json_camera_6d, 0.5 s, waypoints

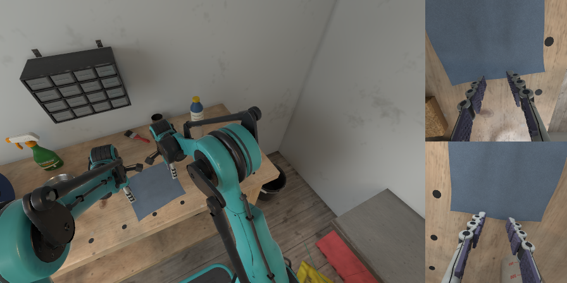R -183 133 872, 0 68 74, -50 -64 59, 43. L -346 219 803, 0 68 73, 61 58 -54, 43. Camera 786, 0 -68 -74
{"right": {"position": [-0.183, 0.133, 0.872], "rotation": [-0.868, 0.365, -0.335, -0.496, -0.640, 0.587], "gripper": 0.043}, "left": {"position": [-0.346, 0.219, 0.803], "rotation": [0.794, -0.445, 0.413, 0.607, 0.584, -0.539], "gripper": 0.043}}

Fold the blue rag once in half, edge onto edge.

{"right": {"position": [-0.187, 0.156, 0.896], "rotation": [-0.826, 0.416, -0.382, -0.564, -0.608, 0.558], "gripper": 0.043}, "left": {"position": [-0.345, 0.236, 0.822], "rotation": [0.820, -0.419, 0.389, 0.572, 0.603, -0.556], "gripper": 0.043}}
